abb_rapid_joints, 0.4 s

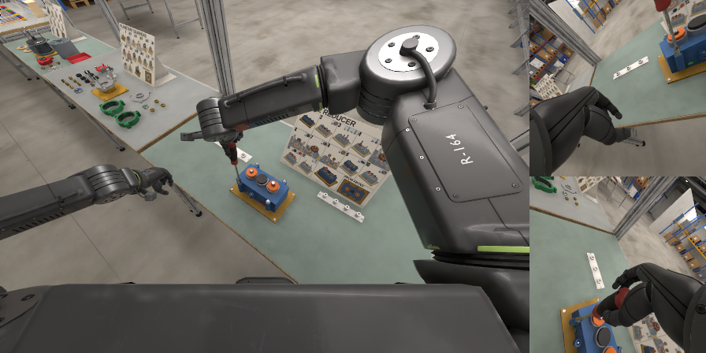R joints 105 0 -110 94 65 -72 100, 503 111 1150, 0 0 -100, 100 4 0, 38, tips 13 14 104, 20 65 106, 5 64 105, -8 33 55, -18 33 50. L joints 39 87 -66 127 42 -42 50, 421 324 1042, 0 0 -100, -99 17 0, 10, tips 13 -24 105, 13 -56 106, 5 -37 62, -9 -34 55, -18 -33 50. Torso joints 894. Base. Head 0 56. Camera 125 3 1552, 56 0 -83, 0 -100 0
T_ROB_R: MoveAbsJ [105.1,-0.3,-110.3,93.7,65.5,-71.6,100.1], vmax, fine, tool0;
T_ROB_R: g_MoveTo 37.8;
T_ROB_R: Set_thumb [12.6,14.2,104.5];
T_ROB_R: Set_index [20.4,64.7,105.5];
T_ROB_R: Set_middle [5.5,64.5,105.1];
T_ROB_R: Set_ring [-8.1,33.5,55.2];
T_ROB_R: Set_little [-17.6,32.8,49.7];
T_ROB_L: MoveAbsJ [39.1,86.6,-66.0,126.8,41.5,-42.2,50.2], vmax, fine, tool0;
T_ROB_L: g_MoveTo 9.9;
T_ROB_L: Set_thumb [13.0,-23.7,105.0];
T_ROB_L: Set_index [12.7,-55.7,105.7];
T_ROB_L: Set_middle [5.4,-36.7,62.3];
T_ROB_L: Set_ring [-8.5,-33.9,55.3];
T_ROB_L: Set_little [-18.1,-33.2,49.7];
Set_torso [893.7];
Set_base [0.0,0.0,0.0];
Set_head [0.0,55.9];

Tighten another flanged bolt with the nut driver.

T_ROB_R: MoveAbsJ [105.1,-0.3,-110.3,93.8,65.5,-71.6,100.2], vmax, fine, tool0;
T_ROB_R: g_MoveTo 13.4;
T_ROB_R: Set_thumb [12.7,19.5,104.2];
T_ROB_R: Set_index [19.8,57.6,105.5];
T_ROB_R: Set_middle [5.5,58.3,105.3];
T_ROB_R: Set_little [-17.3,32.8,49.9];
T_ROB_L: g_MoveTo 9.6;
T_ROB_L: Set_thumb [12.8,-23.2,105.0];
T_ROB_L: Set_index [12.6,-55.4,105.7];
T_ROB_L: Set_middle [5.3,-36.0,61.7];
T_ROB_L: Set_ring [-8.6,-33.9,55.0];
T_ROB_L: Set_little [-18.1,-33.3,49.7];
Set_base [0.0,-0.1,0.0];
Set_head [-0.1,55.9];
